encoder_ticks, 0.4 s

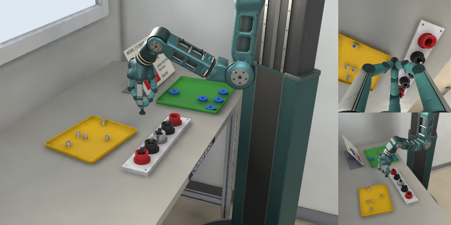R joints 46 -6 123 -17 -80 -155, 274 -246 928, 0 0 -100, -29 96 0, 5, tips 0 -11 152, 9 5 152, -10 6 152. Torso joints 781. Base. Camera 1043 892 1576, -55 -71 -45, -79 61 1
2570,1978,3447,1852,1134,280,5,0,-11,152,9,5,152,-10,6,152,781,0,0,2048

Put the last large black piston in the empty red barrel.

2699,1830,3564,1889,1178,231,0,0,-4,148,-1,0,146,1,0,146,781,0,0,2048
